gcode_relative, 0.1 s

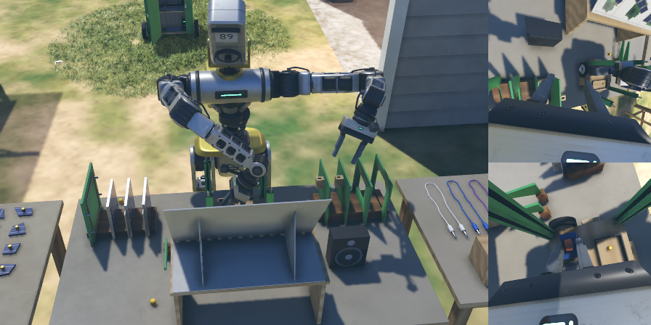R 435 -54 129, 0 -56 -83, -100 1 -1, 24. L 446 341 328, 28 -41 -87, -23 -91 35, 57. Base. Camera 1763 -107 1334, -79 7 -61, 9 100 0

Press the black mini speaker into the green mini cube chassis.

T1 G91 G1 X-0.7 Y0.5 Z8.8
T2 G91 G1 X2.9 Y0.1 Z-1.9 A-0.1 B1.4 C1.5 S83.9
